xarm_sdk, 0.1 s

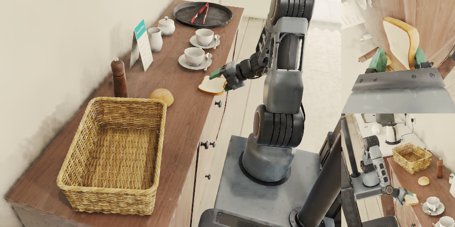R 279 -350 27, 79 0 -61, -61 -1 -79, 60. Camera 158 674 727, 22 -73 -65, -95 -30 1
arm.set_servo_cartesian([279.3, -350.4, 26.9, -127.7, -0.5, -89.5])
arm.set_gripper_position(543)

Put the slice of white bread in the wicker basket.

arm.set_servo_cartesian([277.0, -350.0, 39.9, -127.8, -0.5, -89.5])
arm.set_gripper_position(181)
